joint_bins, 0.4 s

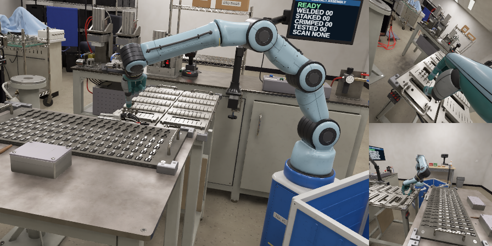R joints -67 26 23 61 -50 82 107, 695 612 889, 19 -13 -97, 87 -45 23, 9, tips 18 36 148, 18 75 149, 8 51 88, -12 48 78, -26 47 70. Camera -504 1209 1268, 76 -56 -32, -56 -82 9

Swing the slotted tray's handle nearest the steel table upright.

122 155 123 106 139 163 164 21 128 128 128 128 128 128 128 128 128 128 128 128 128 128 128
